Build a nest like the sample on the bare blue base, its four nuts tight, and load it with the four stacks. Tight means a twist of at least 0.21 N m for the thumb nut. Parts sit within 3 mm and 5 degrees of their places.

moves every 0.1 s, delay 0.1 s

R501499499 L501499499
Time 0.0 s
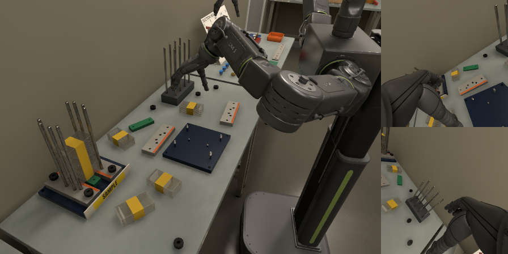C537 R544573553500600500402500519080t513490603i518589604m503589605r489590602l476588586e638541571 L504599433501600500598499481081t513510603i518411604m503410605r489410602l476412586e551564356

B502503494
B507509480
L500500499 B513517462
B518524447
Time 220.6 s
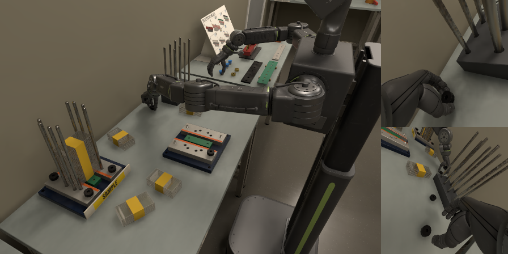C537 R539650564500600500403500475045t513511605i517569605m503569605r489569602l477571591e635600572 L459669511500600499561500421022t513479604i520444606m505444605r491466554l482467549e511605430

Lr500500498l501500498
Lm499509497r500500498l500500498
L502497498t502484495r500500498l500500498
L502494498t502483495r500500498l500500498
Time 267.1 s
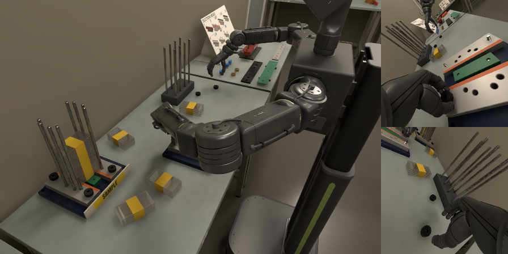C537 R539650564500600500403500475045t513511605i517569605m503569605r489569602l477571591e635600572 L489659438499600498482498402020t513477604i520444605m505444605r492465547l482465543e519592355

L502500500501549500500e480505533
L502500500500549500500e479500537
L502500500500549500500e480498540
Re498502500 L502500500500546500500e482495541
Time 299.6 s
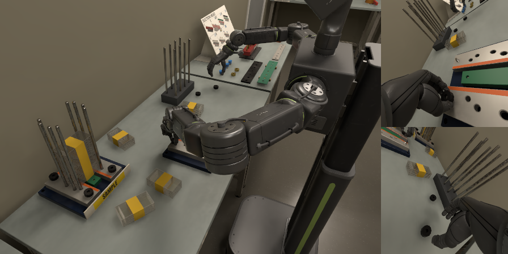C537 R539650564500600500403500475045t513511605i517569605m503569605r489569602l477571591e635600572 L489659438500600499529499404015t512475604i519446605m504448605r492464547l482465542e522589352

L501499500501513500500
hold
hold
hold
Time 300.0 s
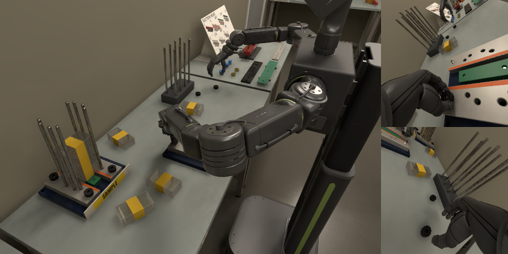C537 R539650563500600500403500475045t513511605i517569605m503569605r489569602l477571591e635600572 L489659438500600500516500401015t513475604i519446605m504448605r492464547l482465542e521591352

hold
L501499500500506501500
L501499500500512501500
L501499499499518500500
L501499499500521500500
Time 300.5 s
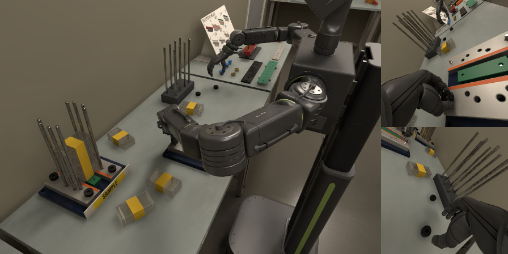C537 R539650563500600500403500475045t513511605i517569605m503569605r489569602l477571591e635600572 L489659438499600499508499400015t513475604i519446605m504448605r492464547l482465542e521591353

L501499499500521500500
L501499500501519500500t499467484
L502499500500513500500
L502499500500507500500
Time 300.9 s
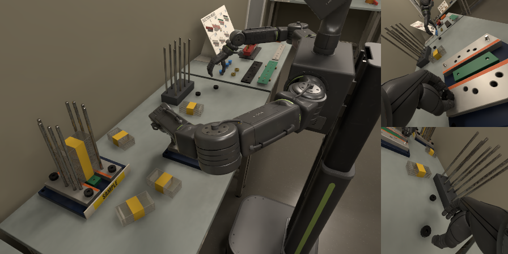C537 R539650564500600500403500475045t513511605i517569605m503569605r489569602l477571591e635600572 L488659438499600500484499401015t515475604i518445605m504449605r492464547l482465542e519593355

Lt497467484
hold
hold
L502499499500505500500t496467484m501514493
L502499499500510500500
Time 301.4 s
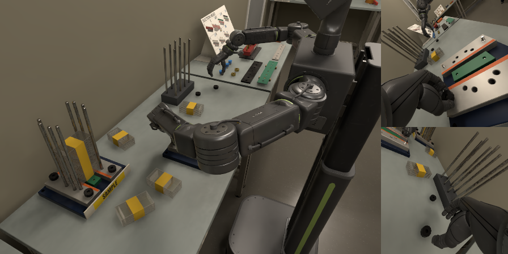C537 R539650563500600500403500475045t513511605i517569605m503569605r489569602l477571591e635600572 L488659438499600499481499402015t515475604i518445605m504449605r492464547l482465542e519593356

L502499499500514500500
L502500499500514500500t495467484m500514493
L503500499500511500500
Lt501468485m499512494
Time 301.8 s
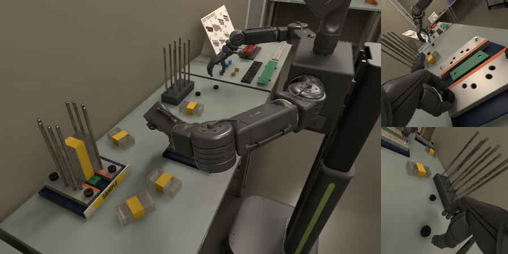C537 R539650564500600500403500475045t513511605i517569605m503569605r489569602l477571591e635600572 L488659439499600500469499405015t509474604i519445605m506449605r492464547l482465542e517594358

Lt515478489i499516494m498512493
Lt512489495i499516494m498512494
Lt513489495m498513494
hold
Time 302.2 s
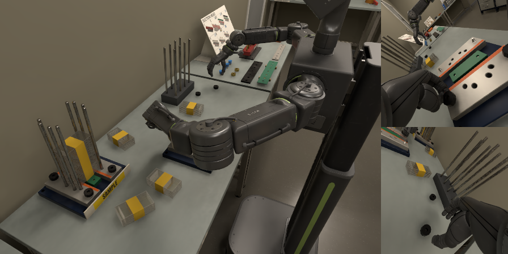C537 R539650564500600500403500475045t513511605i517569605m503569605r489569602l477571591e636600572 L488660440499600500464499407000t502453596i520450604m506453603r492464547l482465542e517594359

Lt513487493i496517494m498514493
Lt513485492m499515493
Li497517493
Lt512486493
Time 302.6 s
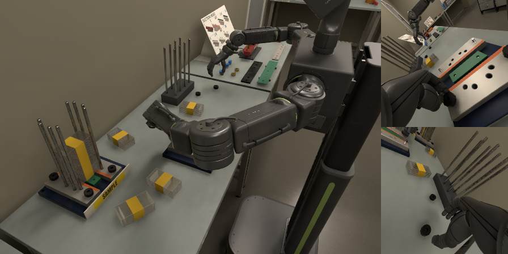C537 R539650564500600500403500475045t513511605i517569605m503569605r489569602l477571591e636600572 L489659440499600500464499407000t502453597i517451605m506453604r492464547l482465542e517594359

L500500493t509498500i502510496m498508495r500501502l500500502
Lt509519507i504496500m499494499r500502505l500502505
Lt507533509i502486501m500485500r500501505
Lt507535509i502486500m500486500r500501505l500501504
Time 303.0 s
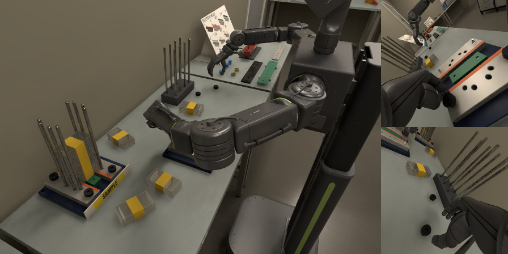C537 R539650564500600500403500475045t513511605i517569605m503569605r489569602l477571591e635600572 L489659440499600500463500407000t502450595i518450605m506450605r492465549l482466544e517594359

Lt509540510i501486500m499489501r500501504l500500504
Lt510546508i501493499m499494500
Lt513550507i500498500r500500502
Lt516548503
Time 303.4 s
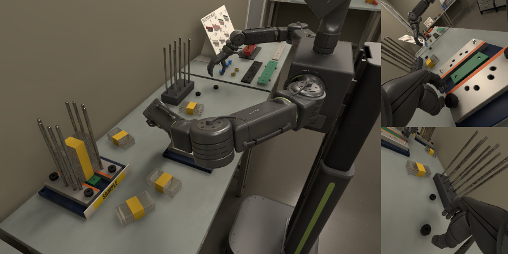C537 R539650564500600500403500475045t513511605i517569605m503569605r489569602l477571591e635600572 L489658441498600500463500407016t502463598i520434605m505435605r492467555l482467550e517594359

Lt516526499
Lt502493501
Lt497482502
Lt495482502
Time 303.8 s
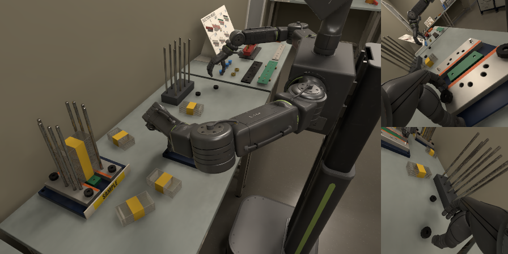C537 R539650563500600500403500475045t513511605i517569605m503569605r489569602l477571591e635600572 L489660438499600500464499407055t517501604i520434605m505434605r492466556l482467550e517594358

Lt497490500
hold
Lt499498500
hold
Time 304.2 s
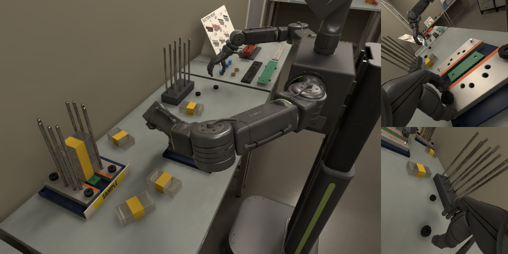C537 R539650563500600500403500475045t513511605i517569605m503569605r489569602l477571591e635600572 L489659438499600500464499407041t513488604i520434605m505434605r492466556l482467550e517594359

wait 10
L500499500
hold
hold
hold
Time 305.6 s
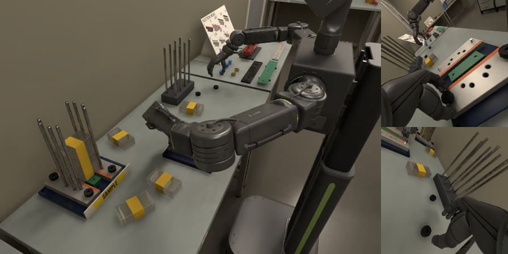C537 R539650564500600500403500475045t513511605i517569605m503569605r489569602l477571591e635600572 L488659439499600500464499407040t513487605i520434605m505434605r492466556l482467550e517594359

L501500499t500497500i500503500m500502500
Lt500495500i500505500m500505500e498497502
hold
Lt500495500i500505500m500505500
Lt500496500i500505500m500505500
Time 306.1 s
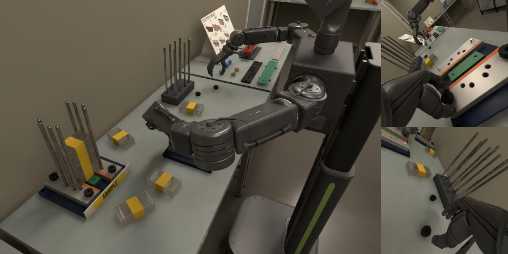C537 R539650564500600500403500475045t513511605i517569605m503569605r489569602l477571591e635600572 L489659438499600500464499407031t513483605i520439605m505439605r492466556l482467550e517594359

Lt499496500i500505500m500505500
Lt499496500i500505500m500505500
Lt500495500i501500500m500505500
Lt500499500i500502500m501500500
Lt501486496i499508498m500505498r500500499l500500499
